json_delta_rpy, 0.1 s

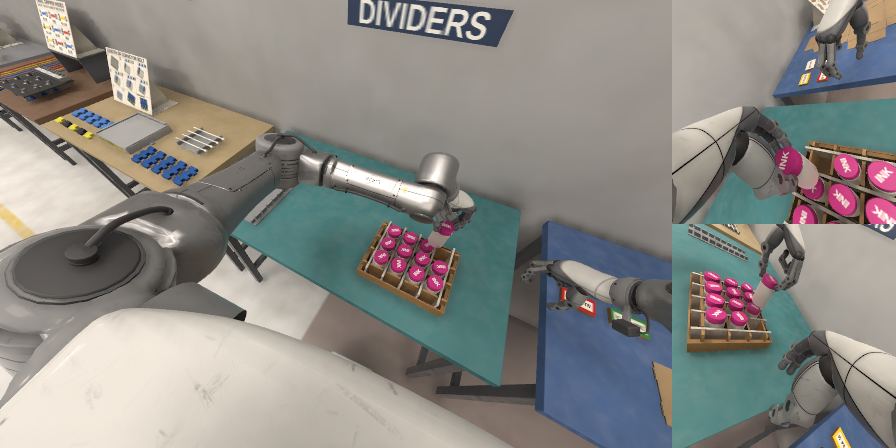R 517 -363 172, 0 0 -100, 77 63 0, 55, tips 13 15 134, 26 86 136, 7 87 135, -11 43 71. L 599 -108 207, -1 1 -100, -63 78 1, 38, tips 14 -23 134, 26 -77 135, 7 -78 135, -11 -47 60. Base. Camera 124 27 734, 54 24 -81, 41 -91 0

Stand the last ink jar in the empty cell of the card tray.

{"left": {"position": {"x": -1.0, "y": -11.7, "z": -8.7}, "grip": 0.22}}
